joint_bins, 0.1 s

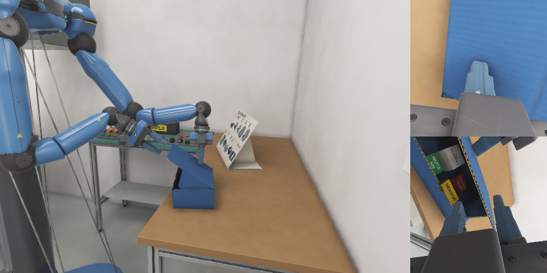R joints -50 -8 121 -41 -72 -34, 456 20 212, 84 4 -54, 54 -14 83, 40. L joints -8 32 70 15 -100 -78, 616 78 134, 0 -26 -97, -100 -1 0, 0. Torso joints 793. Base. Camera 636 -928 507, 0 97 -25, 100 1 3

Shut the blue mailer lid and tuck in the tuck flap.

128 132 126 127 124 119 109 128 128 128 128 128 128 5 128 128 128 128
